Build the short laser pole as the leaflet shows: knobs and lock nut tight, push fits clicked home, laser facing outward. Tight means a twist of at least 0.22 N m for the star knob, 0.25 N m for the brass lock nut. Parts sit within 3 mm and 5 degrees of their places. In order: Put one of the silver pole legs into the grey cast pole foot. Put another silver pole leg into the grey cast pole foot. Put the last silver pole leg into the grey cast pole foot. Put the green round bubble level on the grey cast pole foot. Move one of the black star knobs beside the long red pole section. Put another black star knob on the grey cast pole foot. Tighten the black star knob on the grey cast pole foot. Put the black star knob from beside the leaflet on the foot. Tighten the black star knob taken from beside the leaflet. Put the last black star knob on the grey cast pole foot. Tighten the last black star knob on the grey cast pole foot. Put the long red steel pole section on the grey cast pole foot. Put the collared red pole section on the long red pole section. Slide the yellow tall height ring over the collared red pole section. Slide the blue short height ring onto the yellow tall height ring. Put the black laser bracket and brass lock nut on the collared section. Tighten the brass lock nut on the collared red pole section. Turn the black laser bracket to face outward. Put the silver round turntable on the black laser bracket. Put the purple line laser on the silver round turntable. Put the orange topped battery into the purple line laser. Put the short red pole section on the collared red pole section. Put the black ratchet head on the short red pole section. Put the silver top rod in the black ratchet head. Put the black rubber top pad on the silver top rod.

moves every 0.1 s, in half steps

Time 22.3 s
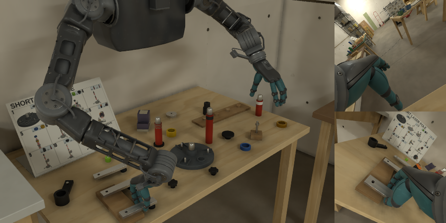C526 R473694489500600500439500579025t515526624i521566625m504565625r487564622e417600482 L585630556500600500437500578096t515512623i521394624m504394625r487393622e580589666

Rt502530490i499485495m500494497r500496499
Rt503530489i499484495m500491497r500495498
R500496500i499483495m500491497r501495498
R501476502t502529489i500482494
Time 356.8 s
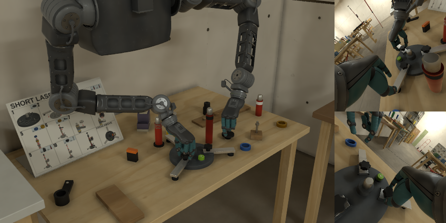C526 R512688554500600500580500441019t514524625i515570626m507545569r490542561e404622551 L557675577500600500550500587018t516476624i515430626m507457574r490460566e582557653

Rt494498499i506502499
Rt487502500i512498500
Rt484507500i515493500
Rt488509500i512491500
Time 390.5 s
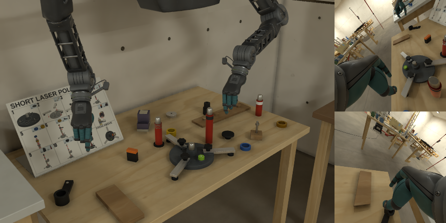C526 R431647511500600500509500400029t515516624i515577626m506543574r490540566e423515508 L557650577500600500550500587018t516476624i515430626m507457574r490460566e620580670

hold
Lt499501500i500499500m499500501
Lt499508502i501490502m499499512
Lt499521502i503478501m498485535
Lt500530499i506471498m498463546
Lt501526497i504478497m498443536
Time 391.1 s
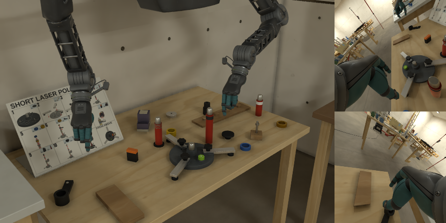C526 R431647511500600500509500400029t515516624i515577626m506543574r490540566e423515508 L557650577500600500550500587056t514496626i518408627m504443610r490460566e620579670

Li506486498m502458517
Lt500507498m502474502
Lm502489499
hold
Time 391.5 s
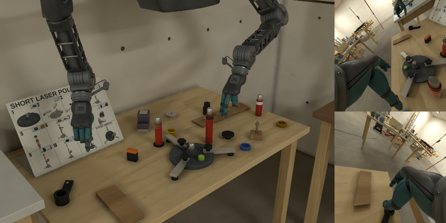C526 R431647511500600500509500400029t515516624i515577626m506543574r490540566e423515508 L557650577500600500550500587096t515512623i524396625m506397626r490460566e620579670

hold
hold
hold
L490500511t500489502i500505501m500505500
L480498524t500483502i500512501m500511500
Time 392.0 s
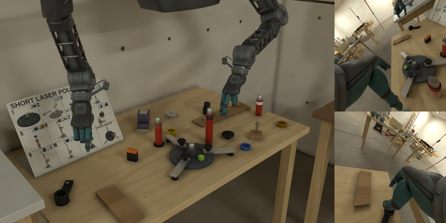C526 R431647511500600500509500400029t515516624i515577626m506543574r490540566e423515508 L556650578500600500550500587096t515510623i524398626m506395625r490460566e619580670

L472500539t500485501i500510500m500511500
L466500544t500489500m500511500
L464502548t500490500i500506499m500512500
L462502549t500494500i500510500m500512500
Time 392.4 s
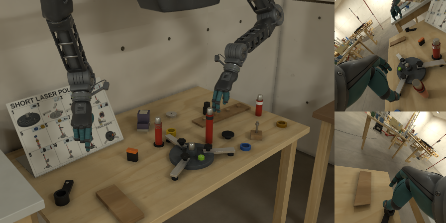C526 R431647511500600500509500400029t515516624i515577626m506543574r490540566e423515508 L549650587500600500550500587067t515492625i524410626m506411626r490460566e616580677

L463506551t500498500i500499500m500500499
L464508548t500493500i500500499m500500499r500500499
L472508539t500501500i500500499m500501500r500500501
L483508525t500497500i500505500m500506500r500500499
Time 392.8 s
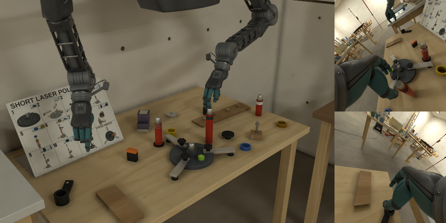C526 R431647511500600500509500400029t515516624i515577626m506543574r490540566e423515508 L542651597500600500550500587057t515486625i524414625m506415625r490460565e612580684

L493504511t500502499i500505500m500504500r500500501
L498502504t500497499i500502500m501500500
Lt500501500m500500501
Li500501500
Lm500501500
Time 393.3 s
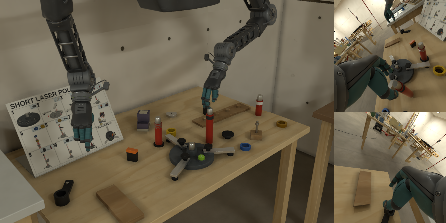C526 R431647511500600500509500400029t515516624i515577626m506543574r490540566e423515508 L541652599500600500550500587054t515487624i523418625m506418626r490460566e611580685

hold
hold
L500514500
L500528500
L500542500
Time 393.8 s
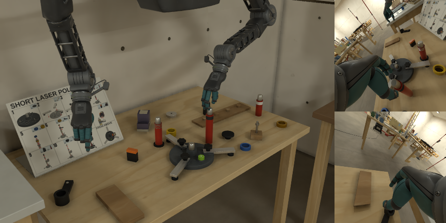C526 R431647511500600500509500400029t515516624i515577626m506543574r490540566e423515508 L541655599500600500550500587054t515488625i523419625m507419625r490460566e610580685

L500552500
L500558500
L498556501
L498544501
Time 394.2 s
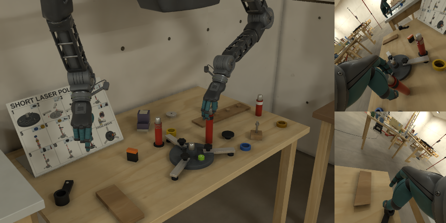C526 R431647511500600500509500400029t515516624i515577626m506543574r490540566e423515508 L541667599500600500550500587054t515487625i523419625m507419625r490460566e607583683

L500530500
L503514501500498500500
hold
L500500500
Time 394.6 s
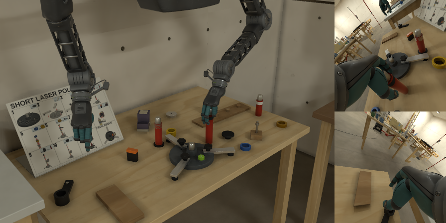C526 R431647511500600500509500400029t515516624i515577626m506543574r490540566e423515508 L541671599500600500549500587054t515487625i523419625m507419625r490460566e606584683

hold
hold
hold
Lt500495500i500505500m500505500
hold
